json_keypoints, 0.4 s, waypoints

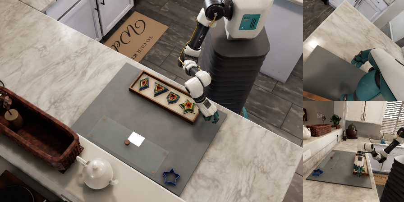R 438 -224 86, 0 0 -100, 64 76 0, 73, tips 15 3 125, 23 91 125, 6 91 125, -10 40 66, -21 39 59. Base. Camera 1306 -561 1642, -53 3 -85, 4 100 1
{"arm": {"points": [437.3, -223.4, 206.3, 407.7, -259.1, 86.3, 467.6, -188.1, 86.3], "thumb": [15.0, 3.0, 124.7], "index": [23.4, 91.0, 125.4], "middle": [5.9, 90.8, 125.4], "ring": [-9.9, 40.4, 66.1], "little": [-21.2, 39.1, 59.2]}, "base": [0.0, 0.0, 0.000]}

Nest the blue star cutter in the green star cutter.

{"arm": {"points": [439.3, -222.4, 205.8, 409.6, -258.2, 85.8, 469.4, -187.3, 85.7], "thumb": [14.9, 2.7, 124.6], "index": [23.3, 91.2, 125.3], "middle": [5.9, 91.5, 125.3], "ring": [-9.9, 40.4, 65.7], "little": [-21.2, 38.9, 58.8]}, "base": [29.3, 1.0, 0.206]}
